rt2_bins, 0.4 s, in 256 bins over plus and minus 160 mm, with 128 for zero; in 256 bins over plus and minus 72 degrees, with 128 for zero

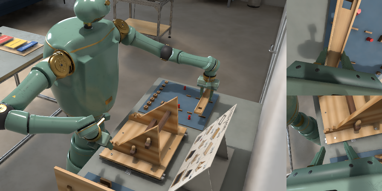R 326 -290 144, -4 50 -86, 100 8 0, 60. L 554 367 82, 0 0 -100, -100 -8 -1, 41. Base. Camera 914 -1027 1037, -40 72 -56, 87 49 2

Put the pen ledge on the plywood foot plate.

0 128 128 128 128 128 128 117 71 117 139 128 128 128 252 128 128 128
